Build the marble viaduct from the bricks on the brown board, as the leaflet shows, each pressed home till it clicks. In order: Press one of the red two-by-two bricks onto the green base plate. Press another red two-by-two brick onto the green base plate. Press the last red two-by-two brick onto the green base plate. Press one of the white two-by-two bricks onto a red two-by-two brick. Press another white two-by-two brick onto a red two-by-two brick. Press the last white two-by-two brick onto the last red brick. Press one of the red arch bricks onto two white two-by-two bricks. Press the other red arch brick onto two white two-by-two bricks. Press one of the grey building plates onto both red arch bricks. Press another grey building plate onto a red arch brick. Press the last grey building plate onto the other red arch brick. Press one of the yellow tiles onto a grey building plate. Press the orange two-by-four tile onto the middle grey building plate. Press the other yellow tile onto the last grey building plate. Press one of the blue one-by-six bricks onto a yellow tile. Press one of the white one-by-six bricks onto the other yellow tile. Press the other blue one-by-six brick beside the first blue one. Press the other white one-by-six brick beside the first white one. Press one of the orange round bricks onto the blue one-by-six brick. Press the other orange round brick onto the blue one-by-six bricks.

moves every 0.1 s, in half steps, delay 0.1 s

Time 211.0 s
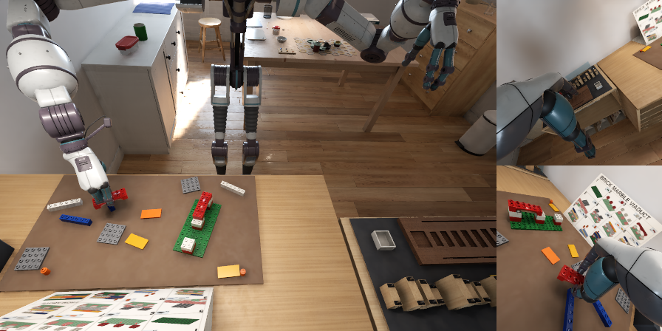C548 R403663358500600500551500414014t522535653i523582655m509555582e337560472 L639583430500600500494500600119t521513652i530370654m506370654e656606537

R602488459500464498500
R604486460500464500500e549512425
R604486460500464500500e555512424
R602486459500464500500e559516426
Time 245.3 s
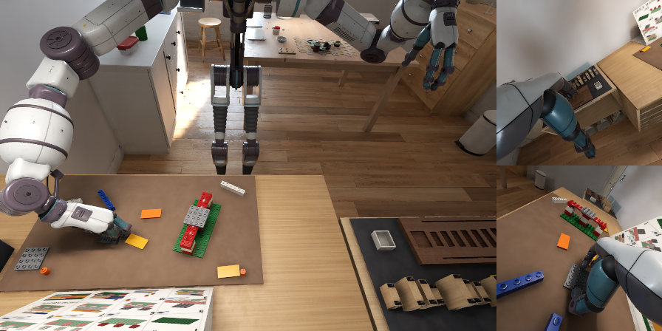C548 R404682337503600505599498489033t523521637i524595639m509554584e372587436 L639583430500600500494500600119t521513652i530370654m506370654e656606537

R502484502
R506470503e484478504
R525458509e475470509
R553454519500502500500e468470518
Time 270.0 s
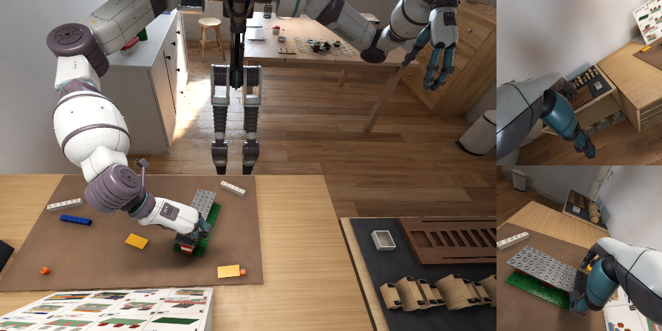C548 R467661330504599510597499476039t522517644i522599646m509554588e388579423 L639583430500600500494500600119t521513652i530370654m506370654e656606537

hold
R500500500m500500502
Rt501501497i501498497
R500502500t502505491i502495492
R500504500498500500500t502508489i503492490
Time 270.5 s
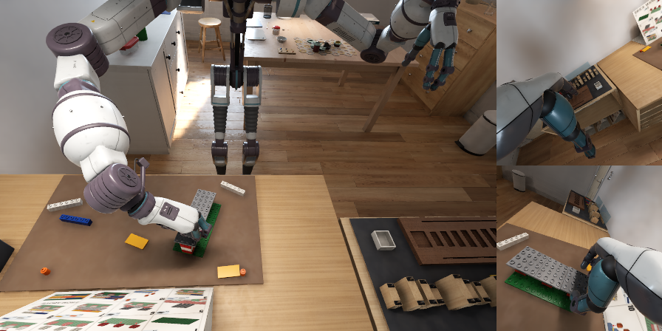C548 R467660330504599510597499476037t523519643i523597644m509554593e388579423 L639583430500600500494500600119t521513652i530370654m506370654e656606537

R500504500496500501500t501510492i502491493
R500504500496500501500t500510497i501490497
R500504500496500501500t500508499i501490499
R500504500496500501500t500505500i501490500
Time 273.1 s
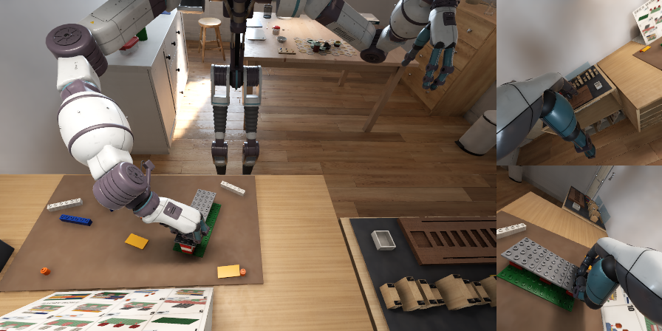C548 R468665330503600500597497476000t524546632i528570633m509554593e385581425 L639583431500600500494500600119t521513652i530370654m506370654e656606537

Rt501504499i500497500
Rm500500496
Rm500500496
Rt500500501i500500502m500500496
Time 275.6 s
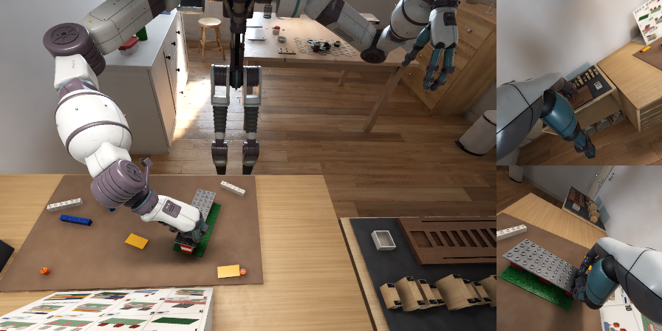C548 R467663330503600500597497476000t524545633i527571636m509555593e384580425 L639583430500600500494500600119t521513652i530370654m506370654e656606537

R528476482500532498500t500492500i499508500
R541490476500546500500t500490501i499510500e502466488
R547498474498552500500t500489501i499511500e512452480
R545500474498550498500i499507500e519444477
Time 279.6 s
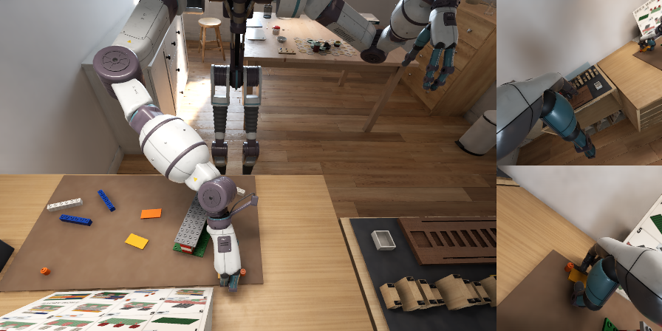C548 R498683310501600494511494401013t524535634i526581636m509555593e416590414 L639583430500600500494500600119t521513652i530370654m506370654e656606537

Rm500499496
Rt500502499i500497499
Rm500500496
Rm500500497
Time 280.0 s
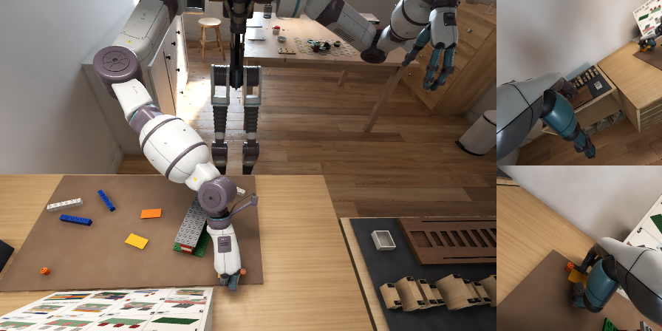C548 R498683310501600494511494401013t524533633i526580635m509554590e416590414 L639583430500600500494500600119t521513652i530370654m506370654e656606537

Rm500500497
R500490500m500500498
R500474500
R493450511502492500500
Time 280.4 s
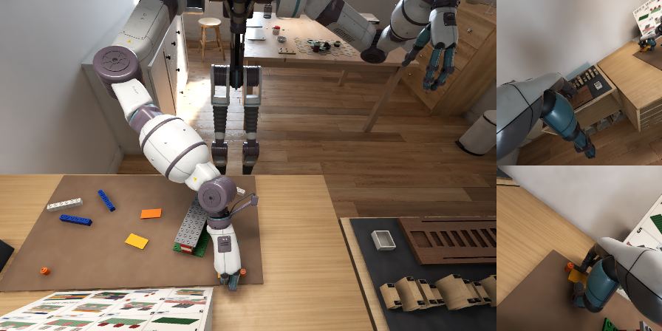C548 R498682310501600494511494401013t524534633i526580635m509554586e415589414 L639583430500600500494500600119t521513652i530370654m506370654e656606537

R486432530502480500500e436454506
R473426554502464498500e409444516
R464434577502448498500e391440528
R457448590502438500500e390442534
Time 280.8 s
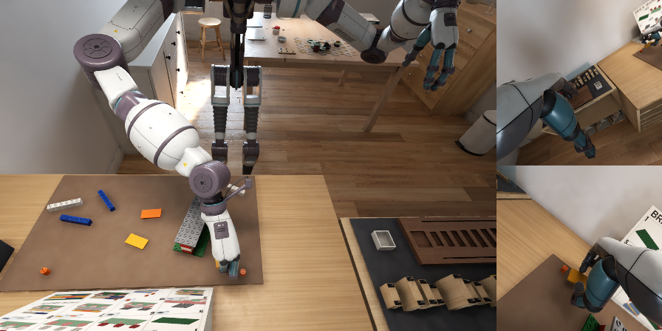C548 R496671314501600494521494402013t524534633i526580635m509554586e403581416 L639583430500600500494500600119t521513652i530370654m506370654e656606537

R456462596504436499500e400444537
R458472592504438499500e416446537
R462482584504442499500e435448531
R466496581506444499500e449466529
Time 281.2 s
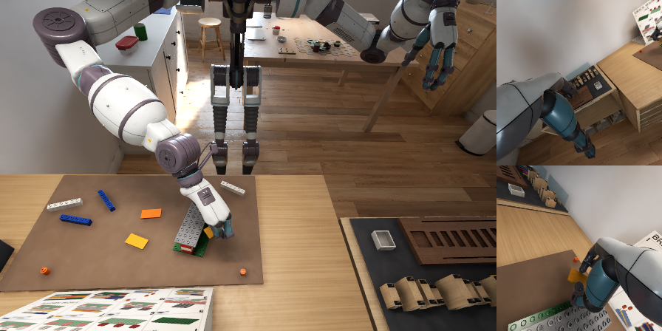C548 R487660335503600495565494424013t524534633i526580635m509554586e382569424 L639583430500600500494500600119t521513652i530370654m506370654e656606537

R466502579506446499500e452494532
R465498575504448499500e454512536
R469504569506454499500e464524533
R475506556504460499500e473524526
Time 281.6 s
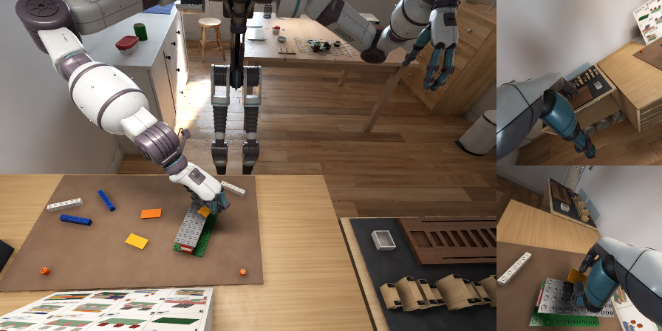C548 R480659352504600498589496455013t524534633i526580635m509554586e371566430 L639583430500600500494500600119t521513652i530370654m506370654e656606537

R483512541504470499500e484522516
R489518528504482499500e493520509
R493514511502492500500e499510504
R497512504
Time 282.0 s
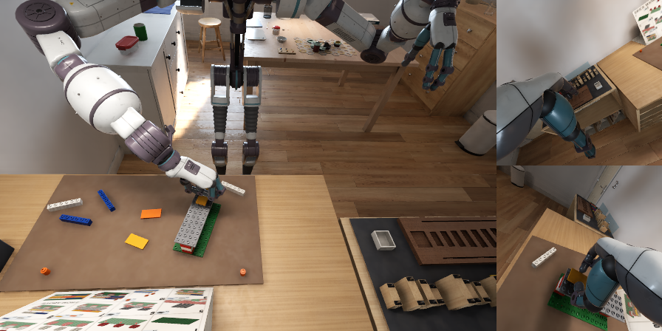C548 R476661361504600500597496476013t524534633i526580635m509554586e367570435 L639583430500600500494500600119t521513652i530370654m506370654e656606537

R500508502
R500504500502500500500
hold
hold
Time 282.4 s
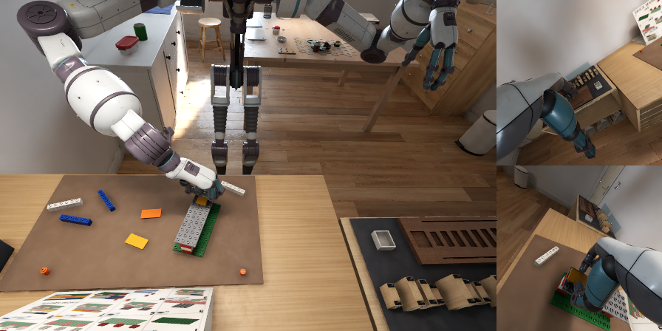C548 R475663362505600501597496477013t524534633i526580635m509554586e367571435 L639583430500600500494500600119t521513652i530370654m506370654e656606537

hold
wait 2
R500504500496500499500
R500508500494500497500
R500508502
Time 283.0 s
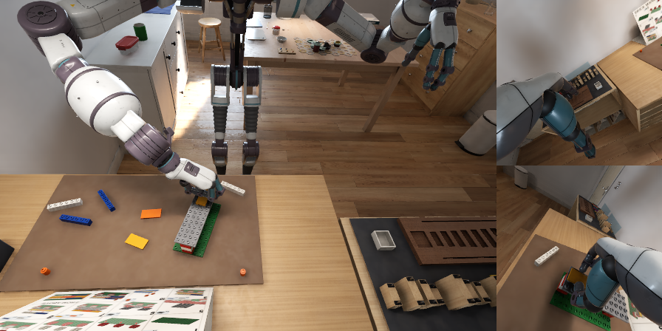C548 R475663362505600500597495477013t524534633i526580635m509554586e367572435 L639583430500600500494500600119t521513652i530370654m506370654e656606537

R500504500498500498500
R500504500
R500506500
R500508502
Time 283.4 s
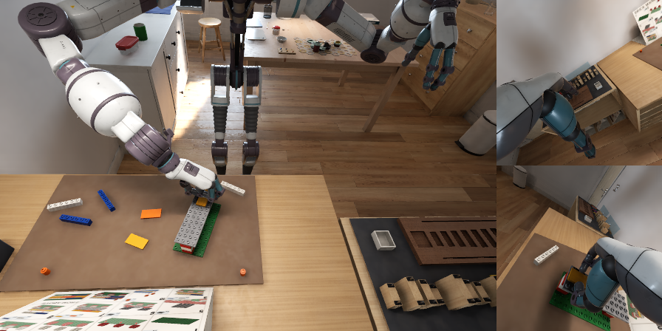C548 R475664362506600498597493477013t524534633i526580635m509554586e366573436 L639583430500600500494500600119t521513652i530370654m506370654e656606537

R500508502
hold
R500506500
hold
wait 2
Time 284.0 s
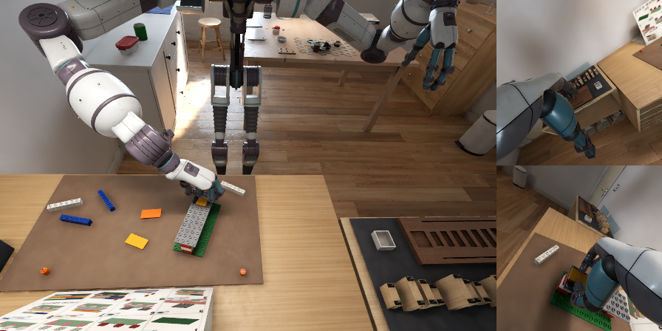C548 R475665362506600498597493477013t524534633i526581635m509554586e366573436 L639583430500600500494500600119t521513652i530370654m506370654e656606537

R500504500
R500502500
R498500500
R498500502500502500500
R498502502
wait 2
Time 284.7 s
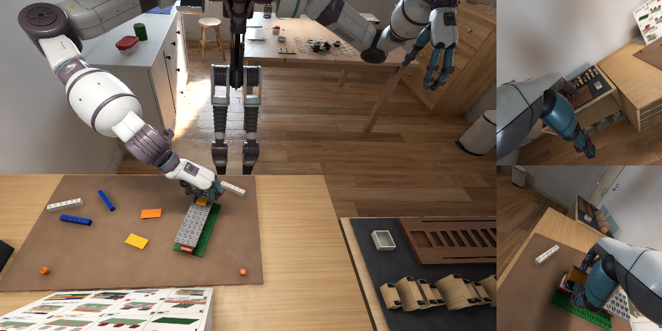C548 R475665362506600498597493476013t524534633i526581635m509554586e366573436 L639583430500600500494500600119t521513652i530370654m506370654e656606537

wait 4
Rt500501500i501498499
Rt500499500i500499500
Ri500501500
Rt500499500
Rt500499500i500502500
R500500498t500498500i500502500
Rt500496501i499503500
Rt500496500
hold
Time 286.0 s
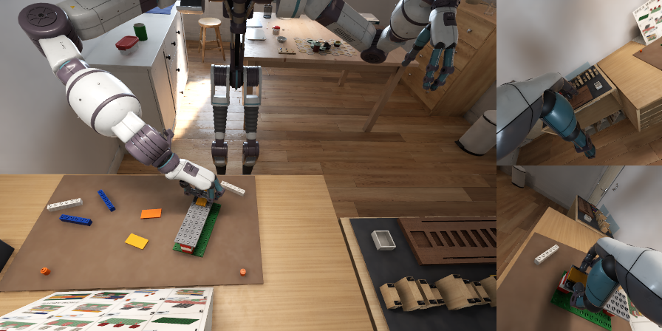C548 R475665362506600498597493476016t524532633i526583635m509554586e366573436 L639583430500600500494500600119t521513652i530370654m506370654e656606537

Ri500501500
Rt500501500
Rt500501500
R500496500
R500494500
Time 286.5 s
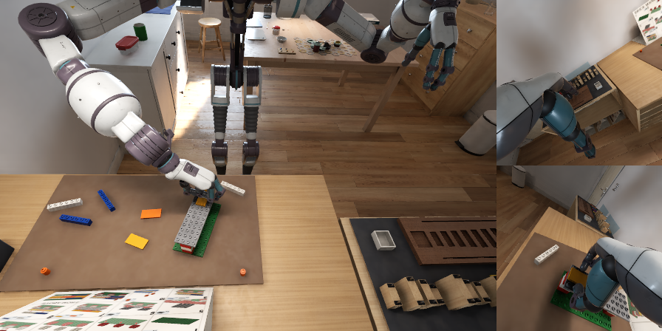C548 R475665362506600498597493476020t524530633i525585636m509554586e366573436 L639583430500600500494500600119t521513652i530370654m506370654e656606537

R500490500i500501500m500500503
R500490502t500501500m500500505
R500492500m500500505
Rm500500504
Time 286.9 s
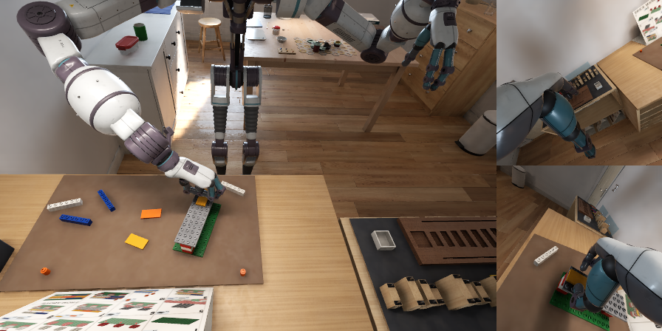C548 R475663362506600497597493476019t524530633i525586636m509554589e366572436 L639583430500600500494500600119t521513652i530370654m506370654e656606537

hold
hold
Rt500503500i500496499m500500501
R500502500t500507501i501493500
R500502498t500510500i501490500
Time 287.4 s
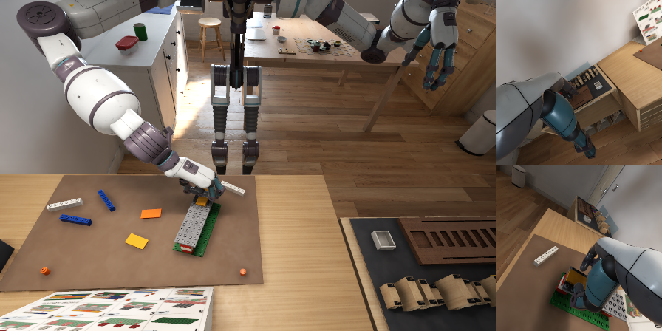C548 R475663362506600497597493476017t524532633i525584635m509554592e365572436 L639583430500600500494500600119t521513652i530370654m506370654e656606537

Rt500509500i501489500
R499500496t500507500i500495500
R498502496502500502500i501495500
Rt500498500i500499500
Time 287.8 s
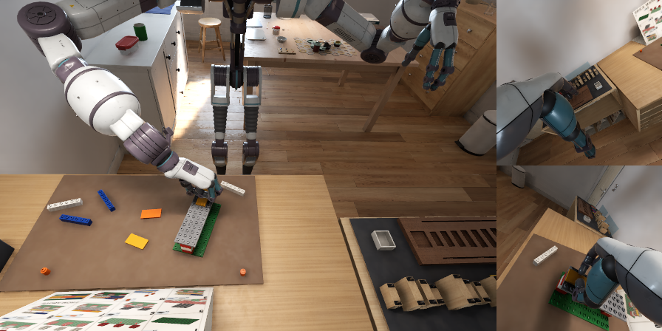C548 R475663361506600498597493476001t524543634i527574635m509554593e366572436 L639583430500600500494500600119t521513652i530370654m506370654e656606537

R500502498t500497498i501494498m500500499
Rt500499500i500499500m499500500
R500502498t500504500
R500508498t500505499i500498499m500500499
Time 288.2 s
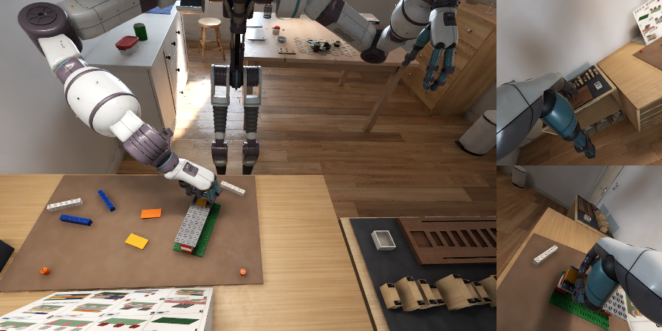C548 R475663361506600499597494476000t524541633i527570635m508554592e366572436 L639583430500600500494500600119t521513652i530370654m506370654e656606537

R500514500t500501500i500501500m500500501
R500518500t500501500i500499500
R500524500t500502500i500499500m500500498
R498528500t501504499i501497499m500499496e506506497
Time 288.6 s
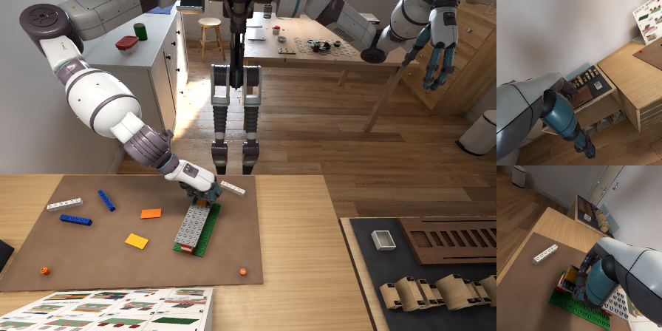C548 R475664361506600498597494476000t524545632i528569634m508554593e367573436 L639583430500600500494500600119t521513652i530370654m506370654e656606537

R498530500
Rm500500496
Rt500500502i499500502m500500496
hold
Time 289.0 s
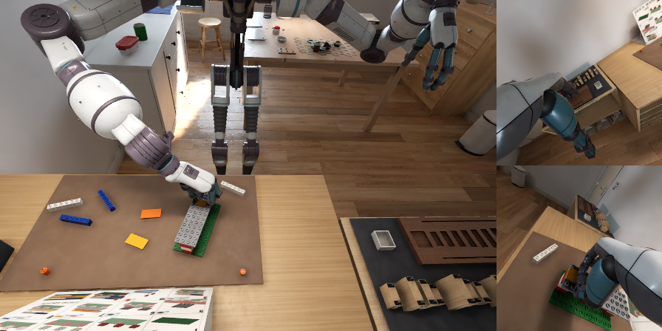C548 R475666361506600498597494476000t525549629i529566631m508554588e368573435 L639583431500600500494500600119t521513652i530370654m506370654e656606537

Rt500499502m500500496
R496522501m500500496
R496512501
R496500501t500498502m500501497
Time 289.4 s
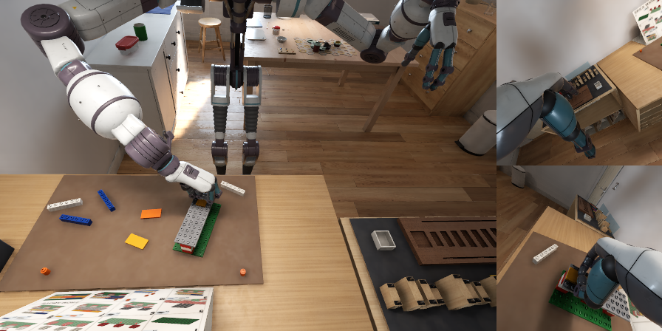C548 R475666361506600498597494476000t524549629i528566631m508554583e368574435 L639583431500600500494500600119t521513652i530370654m506370654e656606537

R496494501i499501502
R498490500t500499502i499502502m500502499
R500486500t500499501m500501501
R500484500t500498502i499504502m500500512
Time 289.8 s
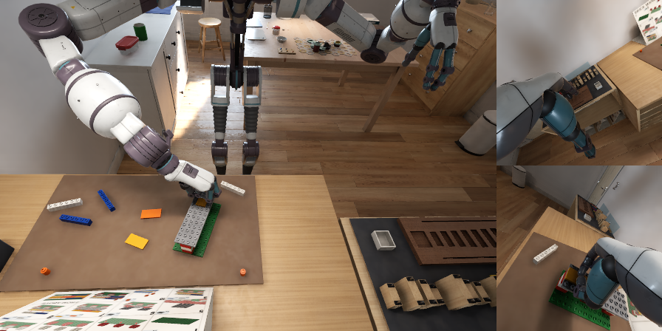C548 R475664361506600499597494476000t524547632i528568634m508555581e367573435 L639583430500600500494500600119t521513652i530370654m506370654e656606537

R500500500m500499512 L500500500
hold
hold
hold
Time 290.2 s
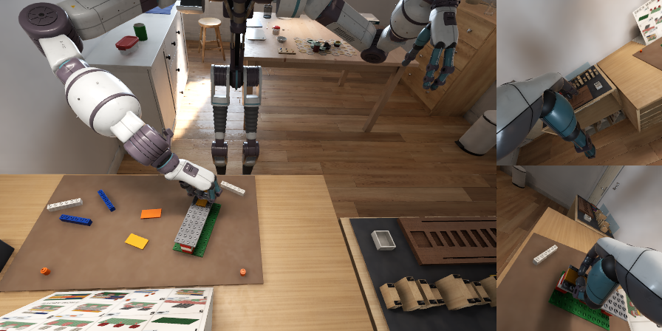C548 R475664361506600499597494476000t524546633i527571636m509554592e367573436 L639583430500600500494500600119t521513652i530370654m506370654e656606537

hold
R500500502
R500496502
R500494500
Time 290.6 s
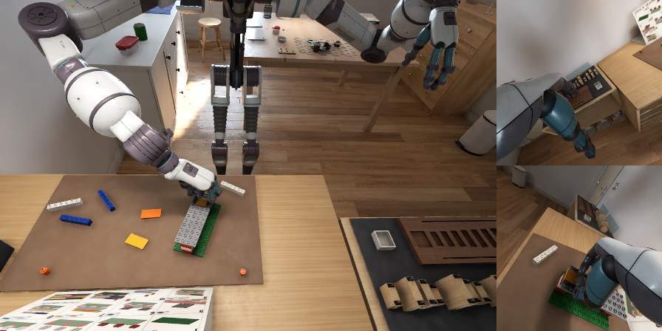C548 R475663361506600498597494476000t524546633i527571636m509554593e367572436 L639583430500600500494500600119t521513652i530370654m506370654e656606537

R500494500
hold
hold
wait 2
R492494499500508500500t500498500i500501500
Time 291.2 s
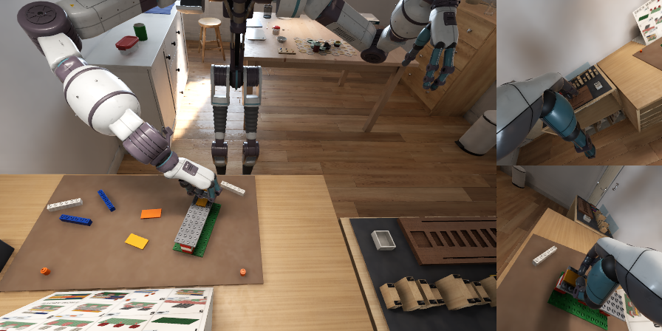C548 R475662361506600498597494476000t524546633i527571636m509554593e366572436 L639583430500600500494500600119t521513652i530370654m506370654e656606537

R477486497500518500500t500495500i499505499
R457488495500532500500t500492500i499508499
R439496494500546500500t500489502i499510500
R429504493500554500500t500489501i499510500e452492547
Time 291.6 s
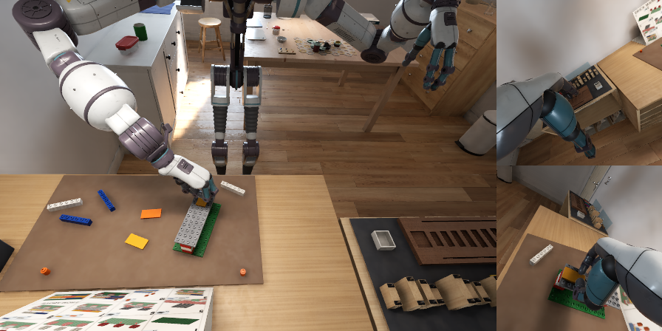C548 R472660360505600498594494467001t524543633i527574635m509554593e362569439 L639583430500600500494500600119t521513652i530370654m506370654e656606537

R424510492500558498500e451526559
R420524492500562500500t500496499e456540562
R418530488498564500500t500499499
R418538490498564500500
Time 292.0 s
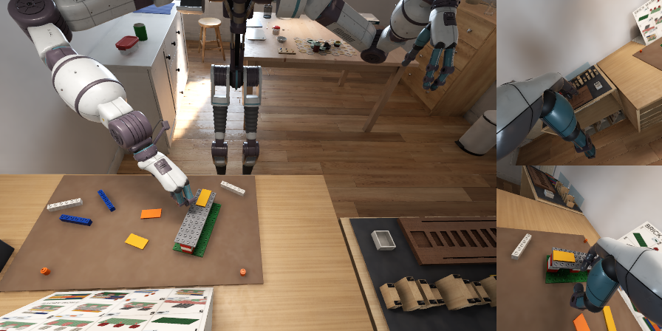C548 R454662358504600497569495428019t524531634i525585635m509554593e353571450 L639583430500600500494500600119t521513652i530370654m506370654e656606537

R422546492498562500500
R430542491498554502500
R440538492498546502500
R455528494498536502500
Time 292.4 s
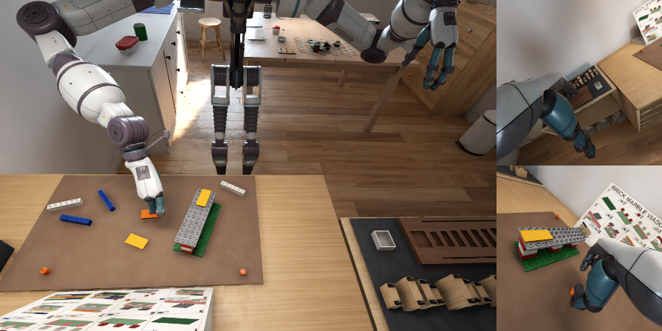C548 R437671357503600495532494405019t524531633i525586635m509554593e348579459 L639583430500600500494500600119t521513652i530370654m506370654e656606537

R467522496500526502500e501512504
R481514496500514502500
R494512499500506502500
R500510502
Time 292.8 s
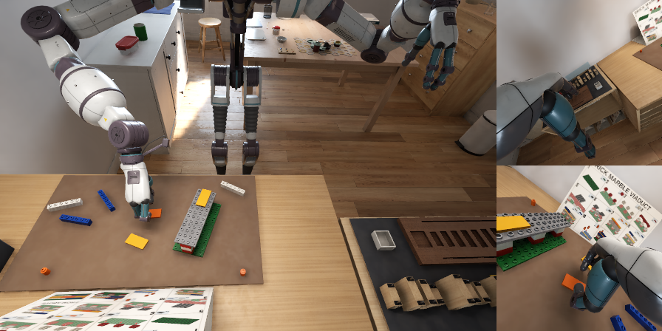C548 R430675355502600494513494401019t524531633i525586635m509554593e348582460 L639583430500600500494500600119t521513652i530370654m506370654e656606537

hold
hold
hold
R500510502
R502520504
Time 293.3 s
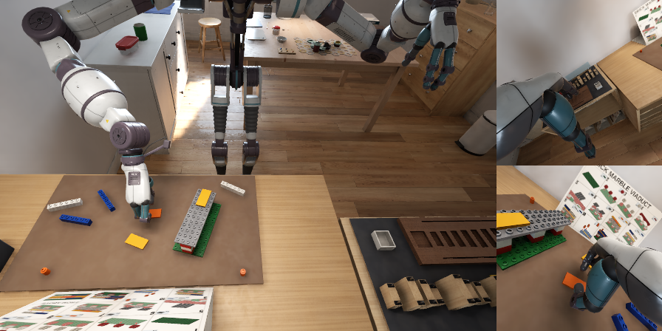C548 R430676356501600494512494401019t524531633i525586635m509554593e348583460 L639583430500600500494500600119t521513652i530370654m506370654e656606537

R502526504
R500522502
R500518500
R500514500
